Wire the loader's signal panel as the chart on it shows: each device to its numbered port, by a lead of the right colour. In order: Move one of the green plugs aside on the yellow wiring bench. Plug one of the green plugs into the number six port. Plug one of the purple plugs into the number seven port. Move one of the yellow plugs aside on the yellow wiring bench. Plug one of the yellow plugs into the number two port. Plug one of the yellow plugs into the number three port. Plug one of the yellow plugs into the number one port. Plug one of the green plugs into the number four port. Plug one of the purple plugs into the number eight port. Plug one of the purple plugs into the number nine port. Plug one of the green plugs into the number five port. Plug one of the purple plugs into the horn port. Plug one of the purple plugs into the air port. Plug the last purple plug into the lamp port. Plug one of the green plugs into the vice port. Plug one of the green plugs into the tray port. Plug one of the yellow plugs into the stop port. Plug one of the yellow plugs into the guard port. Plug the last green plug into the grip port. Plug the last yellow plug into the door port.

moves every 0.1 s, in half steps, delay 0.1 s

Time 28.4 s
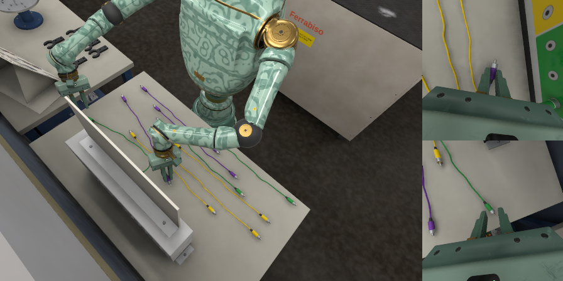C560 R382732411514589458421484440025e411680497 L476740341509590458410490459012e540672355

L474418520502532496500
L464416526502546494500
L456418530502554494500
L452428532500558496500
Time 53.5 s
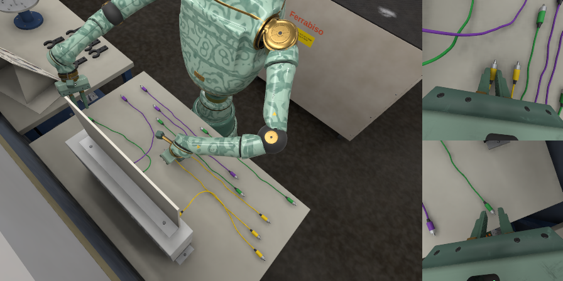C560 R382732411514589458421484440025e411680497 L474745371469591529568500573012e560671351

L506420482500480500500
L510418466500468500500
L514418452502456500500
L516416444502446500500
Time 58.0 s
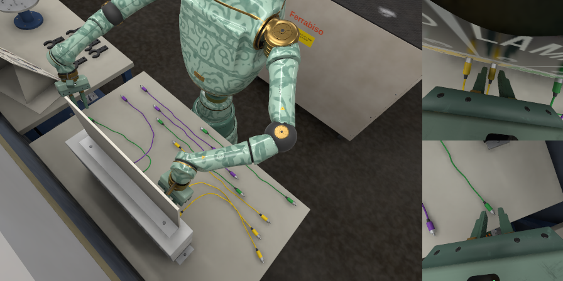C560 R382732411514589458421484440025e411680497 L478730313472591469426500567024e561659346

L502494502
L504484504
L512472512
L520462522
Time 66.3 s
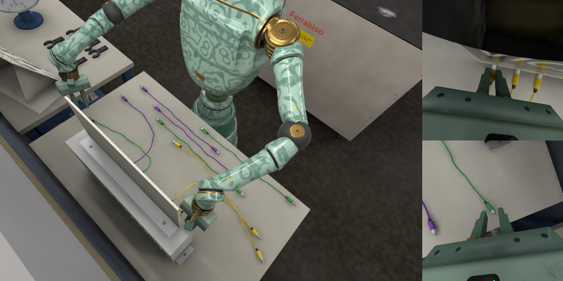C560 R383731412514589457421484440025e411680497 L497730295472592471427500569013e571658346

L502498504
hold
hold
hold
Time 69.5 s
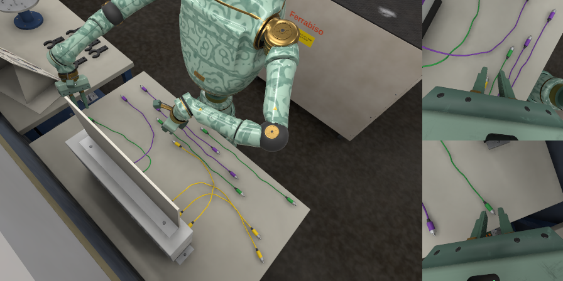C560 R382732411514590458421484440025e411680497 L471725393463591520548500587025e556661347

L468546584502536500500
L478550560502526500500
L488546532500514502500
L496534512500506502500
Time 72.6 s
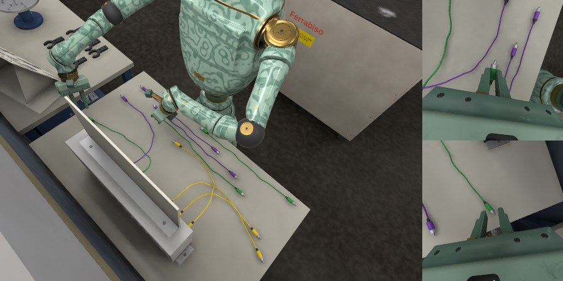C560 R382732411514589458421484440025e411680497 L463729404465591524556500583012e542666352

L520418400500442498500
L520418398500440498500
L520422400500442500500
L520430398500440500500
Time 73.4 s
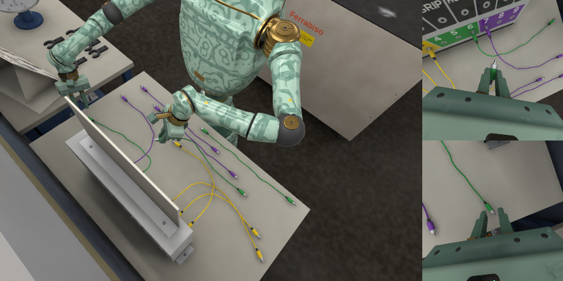C560 R382732411514589458421484440025e411680497 L471702360460591489473500596012e562647344

L510566390498442500500
L508568398498446500500
L504568420498460500500
L500564446498476500500
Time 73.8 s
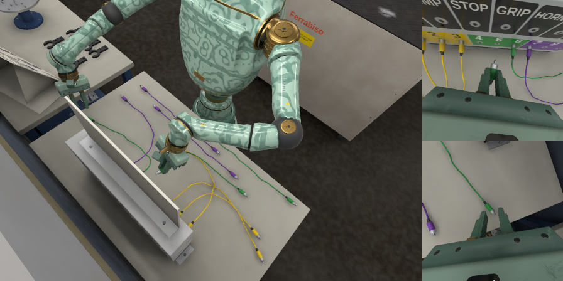C560 R382732411514590458421484440025e411680497 L473715337468591474435500576012e562652345

L496558470498488502500
L494550484e484520506
L494534494
L498516498
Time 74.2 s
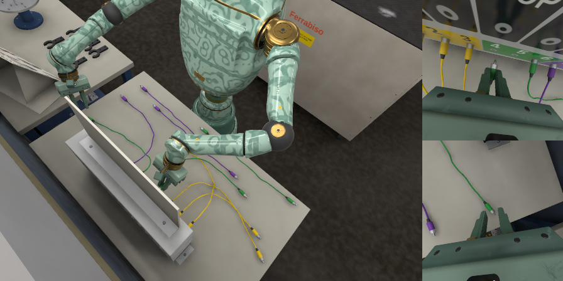C560 R382732411514590458421484440025e411680497 L473728328471591469427500568012e558658346

L500506502
hold
hold
hold
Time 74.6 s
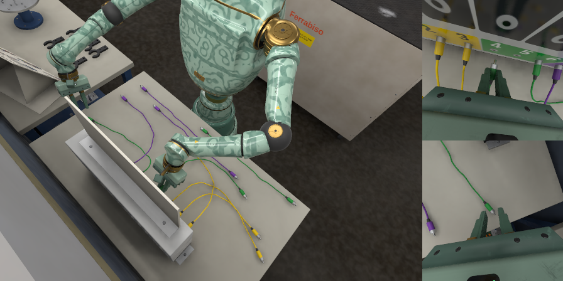C560 R382732411514589458421484440025e411680497 L472730328471591469427500568012e558659347

L500500494500500498500
L498498488
L496498482502500500500
L494498480
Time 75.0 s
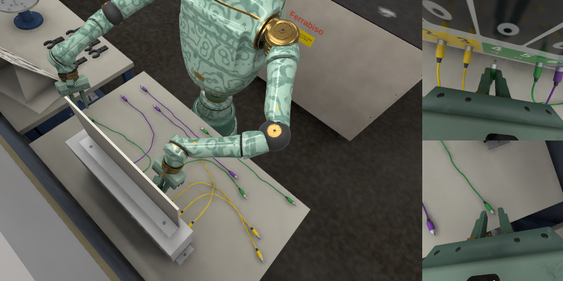C560 R382732411514589458421484440025e411680497 L472730326472591470427500568012e557659347

L492498484
L490498486
L486498486
L484498484
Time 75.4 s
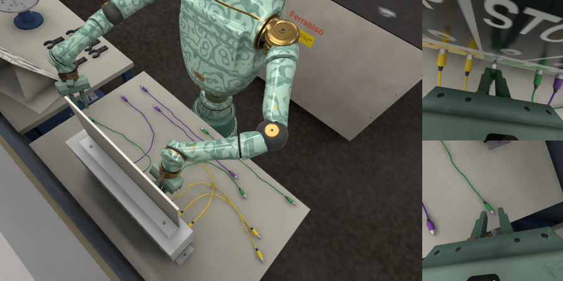C560 R383732411514589458421484440025e411680497 L470730323472591470427500568012e555659347

L482498482
L482500482
L486500486
L490498488
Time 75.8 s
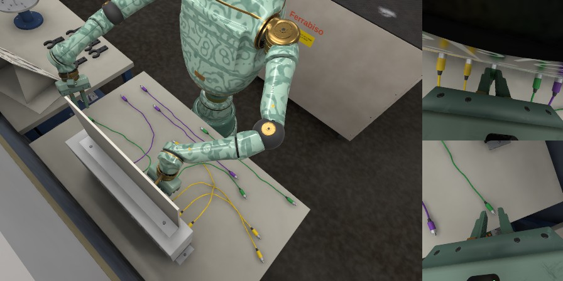C560 R383731411514589458421484440025e411680497 L469730321473592471427500568012e552659347

L496498494
L500498502
L502498502498500502500
hold
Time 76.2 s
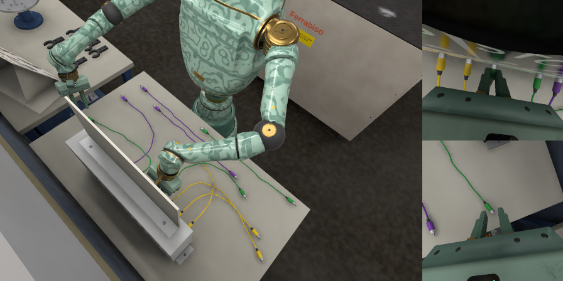C560 R382732411514590458421484440025e411680497 L469730321472591470427500568012e553659347

L500498502
hold
L500498502500500500512
hold
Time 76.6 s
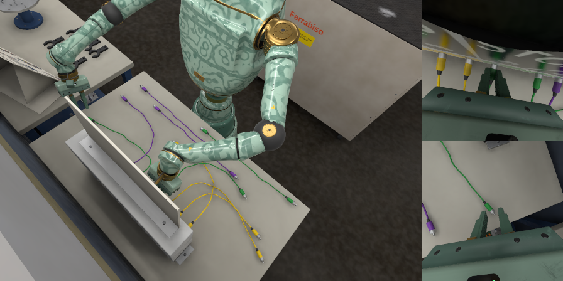C560 R382732411514590458421484440025e411680497 L469730321472591470427500568012e553659347

hold
hold
L502498502
L504490504
L506478506
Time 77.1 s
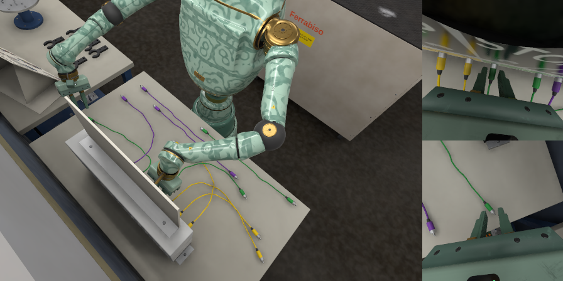C560 R382732411514589458421484440025e411680497 L469730322472591470427500568024e553659347

L516466516
L526462530
L530472550500508500500
L528488572500516500500
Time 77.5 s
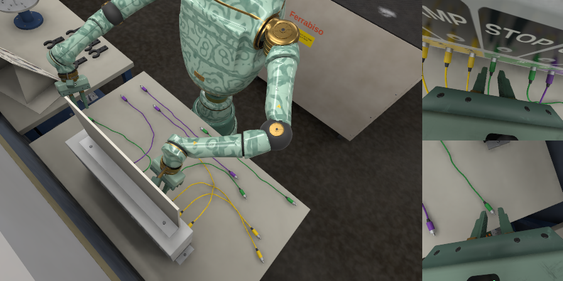C560 R382732411514589458421484440025e411680497 L472724325472591470427500568024e558656346

L518498596500528500500e524496498
L504502610500542500500
L490502616502550498500
L482502614502552498500
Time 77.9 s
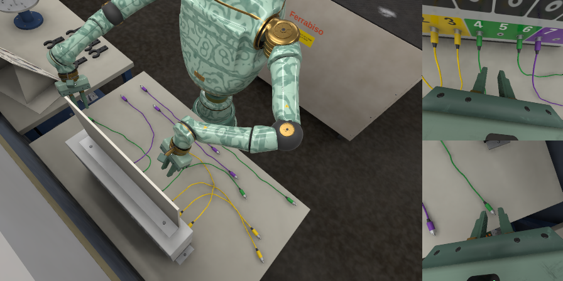C560 R382732411514589458421484440025e411680497 L476722344466591476442500582024e564655345

L478502610500552500500
L478502610500552502500
L478502610502552500500
L478500608502552500500
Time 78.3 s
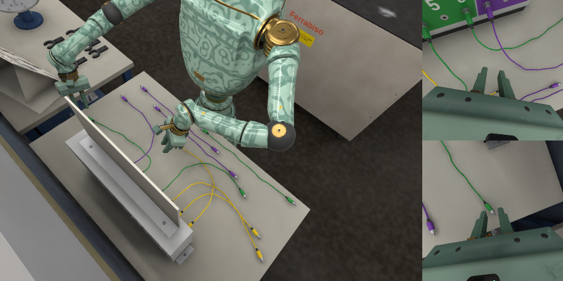C560 R382732411514590458421484440025e411680497 L471723369459591490478501598024e559658346

L476500608502552502500e448508512
L478502608502550502500e442504514
L478502606500550500500e438508518
L478504608500552500500
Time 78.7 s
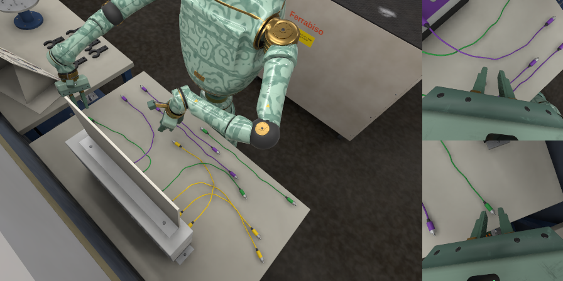C560 R382732411514589458421484440025e411680497 L466723392458591507517500598024e548660348

L478514608502552500500
L480526604502550500500
L482542594500544502500
L486552576500536502500
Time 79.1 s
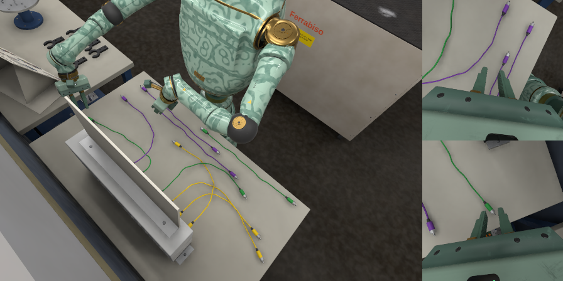C560 R382732411514590458421484440025e411680497 L461727416465591522554500584024e533664355

L492550546502522502500
L496538518502510500500
L500524504
L502510500
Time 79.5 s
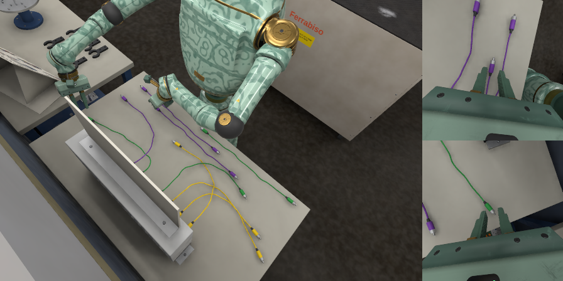C560 R382732411514590458421484440025e411680497 L458737427469591529569500573024e526671362

hold
hold
hold
L498504502
L496510504
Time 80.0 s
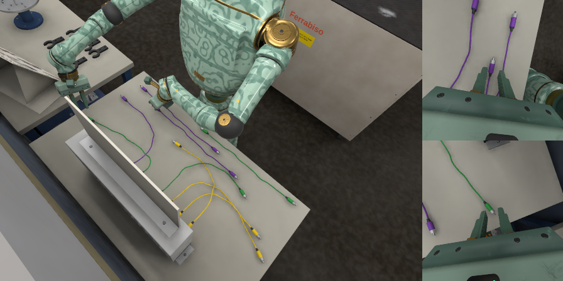C560 R382732411514589458421484440025e411680497 L458738427469591529569500573024e527672362

L494520506500498500500
L490528506
L492530506498498502500
L496528506
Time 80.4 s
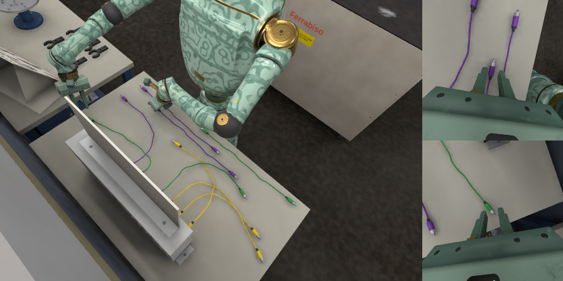C560 R382732411514589458421484440025e411680497 L457742428469591529568500573024e526675365

L498522502
L500514500500500500476
hold
hold
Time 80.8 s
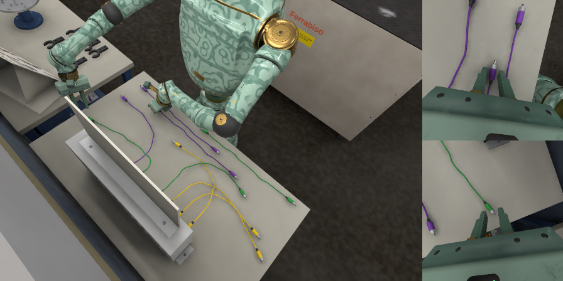C560 R382732411514589458421484440025e411680497 L456747429468591528568501574015e525678367

hold
L500500500
L500490500
L500476500
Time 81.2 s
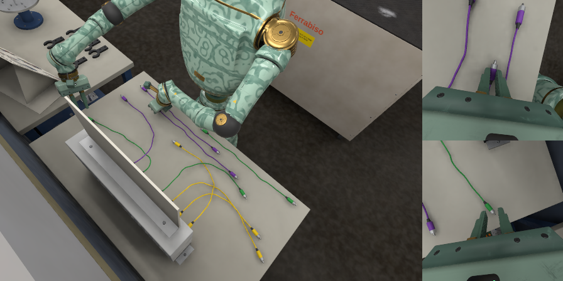C560 R382732411514589458421484440025e411680497 L456747428469591528568501574012e525678367

L498454498500498500500
L498434492500492500500
L492424474500480500500
L488426458500468500500
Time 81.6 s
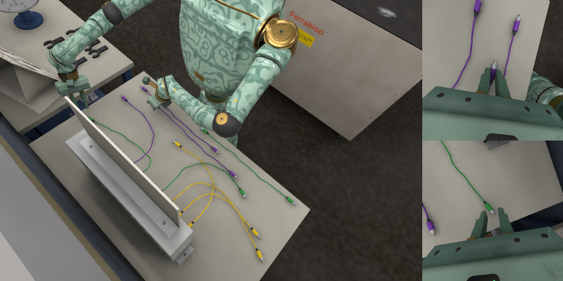C560 R382732411514589458421484440025e411680497 L456738427467591527566501576012e525673364

L482436440500454498500
L480452430500446498500
L480472426500442500500
L478488424500440502500
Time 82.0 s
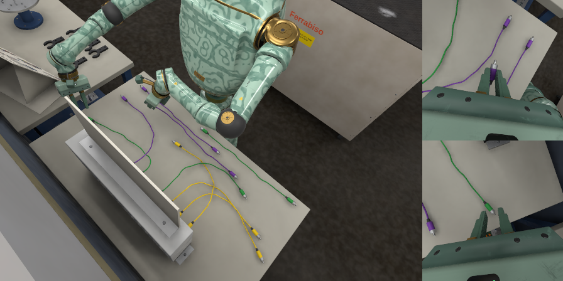C560 R382732411514589458421484440025e411680497 L452724415461591516538500592012e527664358

L478498422500442500500
L480500424498442500500
L480498424498442500500
L480498424498442500500
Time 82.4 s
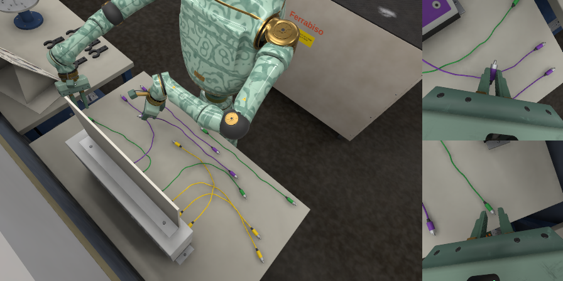C560 R382732411514589458421484440025e411680497 L448723398458591497494500600012e529663357

L480500422498442500500
L478504422498442500500e482490508
L472510420498444500500
L468518418498448500500
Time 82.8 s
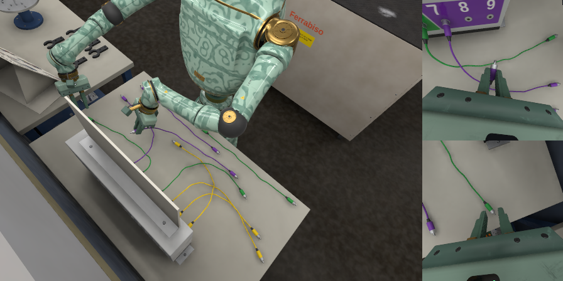C560 R382732411514590458421484440025e411680497 L443723381463591479452500587012e526661358

L468526428500460502500
L470528446500476502500
L478522468
L486512484498498500500
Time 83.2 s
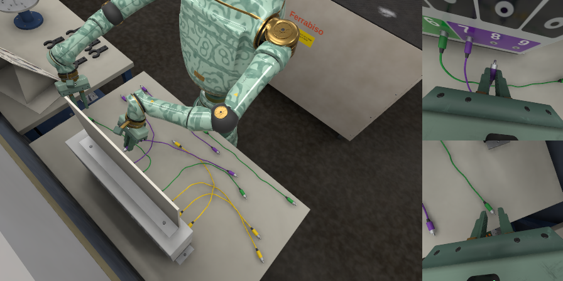C560 R382732411514590458421484440025e411680497 L436728365471591469427500569012e520663363

L496506494
L500502500
hold
hold
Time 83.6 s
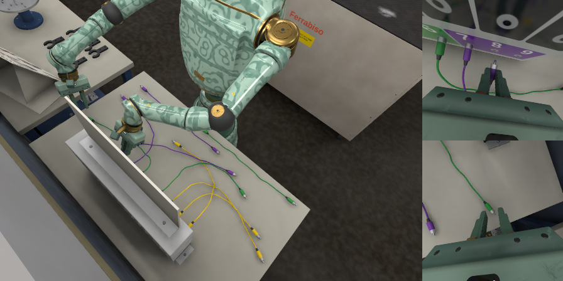C560 R382732411514589458421484440025e411680497 L434730363472591468427501568012e519664364

L500498496
L498498488502502500500
L494498482
L492498480
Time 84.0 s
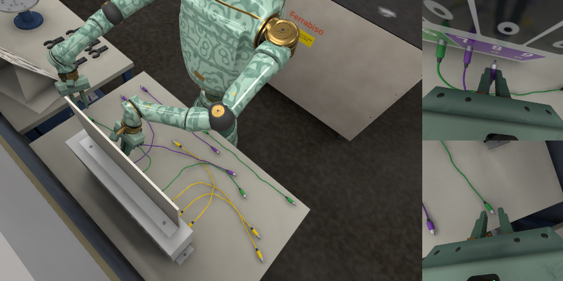C560 R382732411514589458421484440025e411680497 L434730361472591469427500569012e519664364

L490496484
L490496488500500500500
L488498488
L484498484
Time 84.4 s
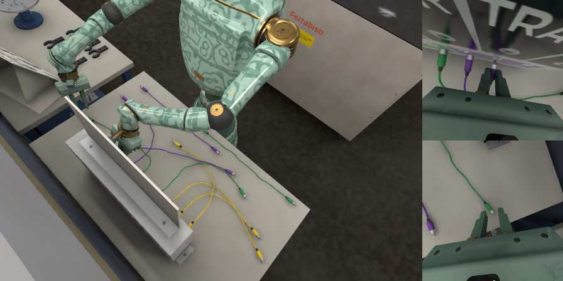C560 R383732411514589458421484440025e411680497 L432730358472591470427500569012e518664365

L482498482
L482498482
hold
hold
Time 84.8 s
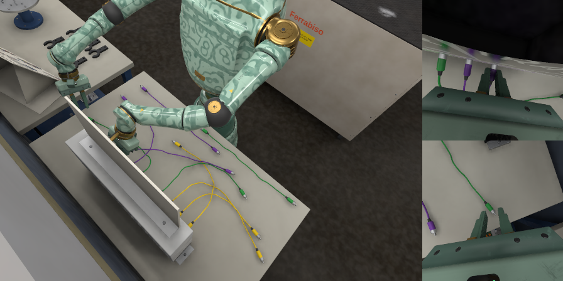C560 R383731411514589458421484440025e411680497 L430730356474592471427501568012e515664367

L496498496
L502498502
L502498504
L502498504
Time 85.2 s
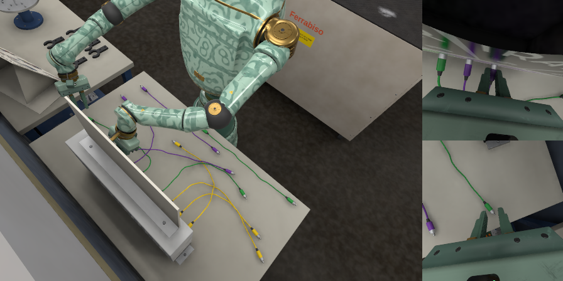C560 R382732411514590458421484440025e411680497 L430730356472591470427501568012e516664366

hold
hold
R502488510500508500500 L502498504500500500512
R502474522500520500500 L502496504
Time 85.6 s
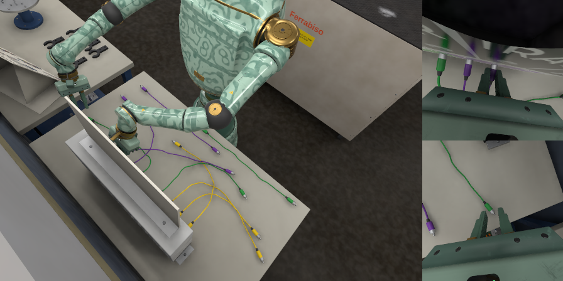C560 R382731411514589458421484441025e411680497 L430730356472591469427501568012e516664366

R502456540500534498500 L504488506
R500442554500546498500 L506478508
R502444562502554498500 L516468516e512478480
R504454566502558496500 L528460524500502500500
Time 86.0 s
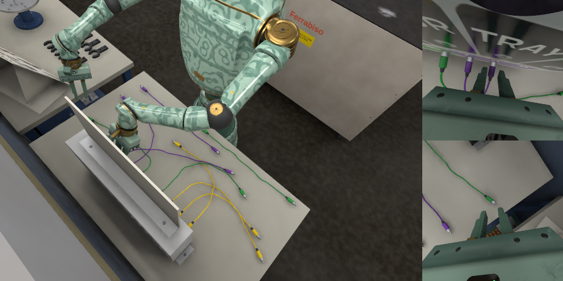C560 R382721421502590455407485466025e409677510 L431727358472591469427500568024e517663365

R504474566500558496500 L548464530502506498500
R502488566500558496500 L566466528502512498500
R502496566500558496500 L588458514500522500500
R502498568500560496500 L604448496500530500500
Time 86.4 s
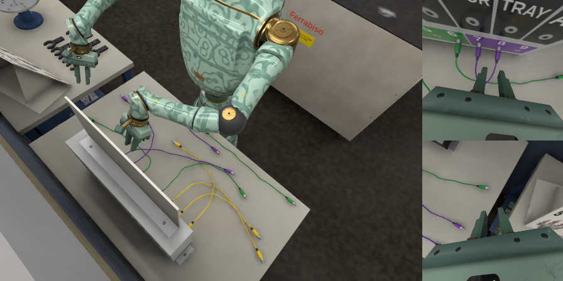C560 R383716435485590459401488509025e409671526 L443719364470591472432500574024e525658357

R504498566500560498500 L606454482502536500500
R504498566498558498500 L602468474502538498500
R502500566498558496500 L600482470500540498500
R502500568498558496500 L600492470500540500500
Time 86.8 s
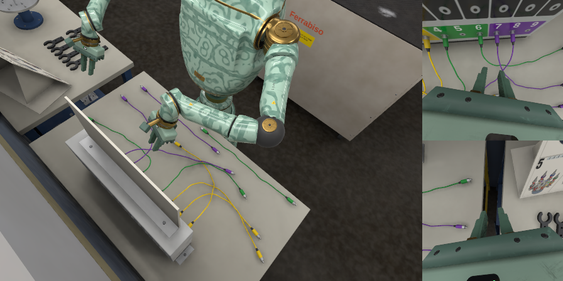C560 R384716450470590468415490551025e410664538 L466710360463591481455500589024e550653346

R504500566500558498500 L600498468502540500500
R504500566500560498500 L600500468502540500500
R502500566498558498500 L598500468502538500500
R502500568498558498500 L596500470500536500500
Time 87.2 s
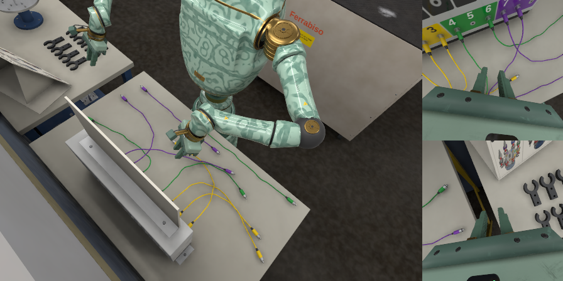C560 R384716464461590482445493583025e412657545 L487709353458591493483500599024e578651346

R504500568498560498500 L582498474500532500500
R504500566498560500500 L562500480500524500500
R502500566498560500500 L536502486500514498500
R502500566498558500500 L514500494500506498500
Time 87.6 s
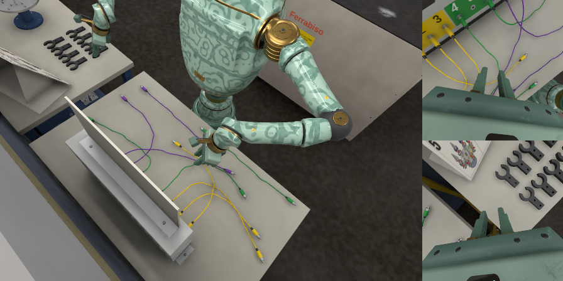C560 R385716479457590499486495599025e413650549 L503710348457591501504500600024e597648351

R502500568498558500500
R502498568496558500500
R504498566496558500500
R504500566498558500500
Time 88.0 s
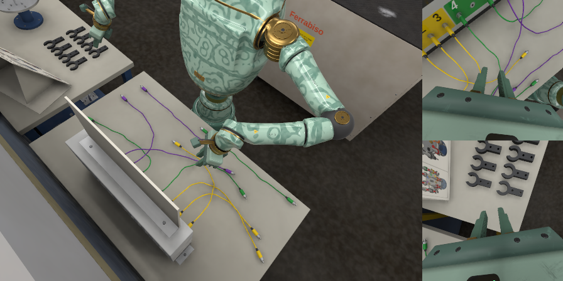C560 R385716494460591514530498595025e415643552 L504710348458591502506500600024e598647352

R504500562500554500500
R504500556500548502500
R502500540500534502500
R502498522500520500500
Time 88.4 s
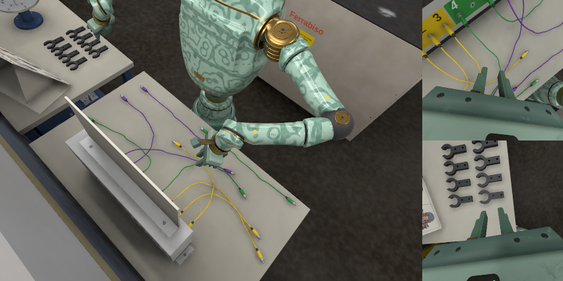C560 R386717506467590528564500577025e416635554 L504710348458591502505500600024e598647351

R502498510
R500500502500502500500
R500500500
hold
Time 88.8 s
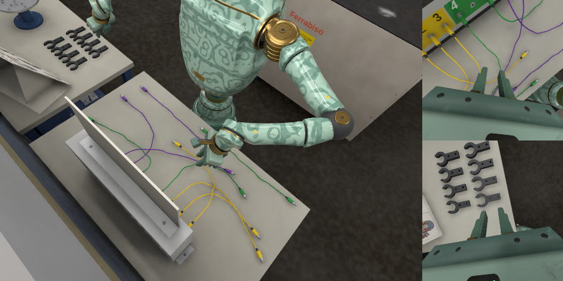C560 R386717508469591529569500573025e417634555 L504710348458591502505500600024e598647351

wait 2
B500502500
B500507500
B500515500
B501524500
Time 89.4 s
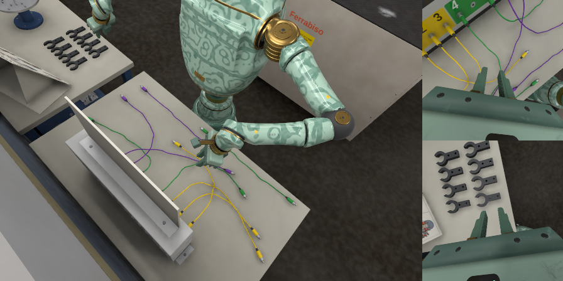C560 R387717507469591529569500573025e418634554 L504709347458591502505500600024e599647351

B501532500
B500538499
B500543499
B501547500
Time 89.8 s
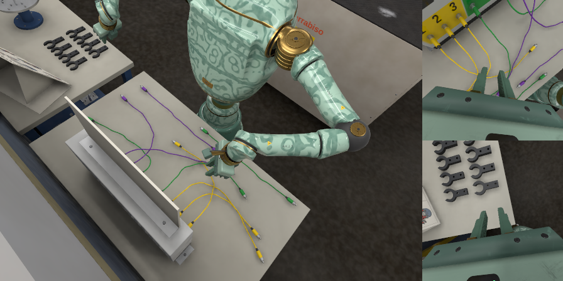C560 R396717498469591529569500573025e427634545 L514710338458591502506500600024e609647341

B501551500
B501554499
B501554499
B501553500
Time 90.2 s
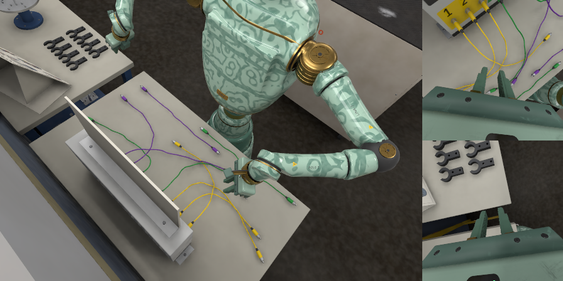C560 R412717483469591529569500573025e443634529 L530710322458591502506500600024e624647326

B501553500
B501549499
B501544499
B500539500
